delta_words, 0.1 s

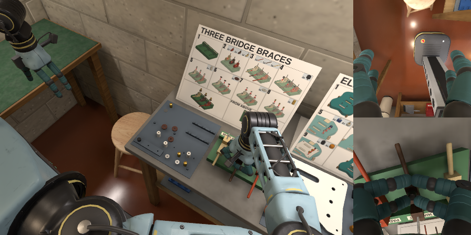R 213 663 301, 0 100 -1, -68 1 74, 0, tips 19 -7 108, 19 6 108, -19 10 109, -19 -10 109. L -392 506 500, 0 100 0, 86 0 -52, 112, tips 19 66 131, 19 -66 131, -19 -66 131, -19 66 131. Base. Camera 1553, 2 81 59, 100 -2 0

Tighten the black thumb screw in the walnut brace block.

R left 4 down 1 away 8 cw 28 tipleft 1t500502498i500497498m500494496r500507495 L right 0 tipaway 0 B500500500
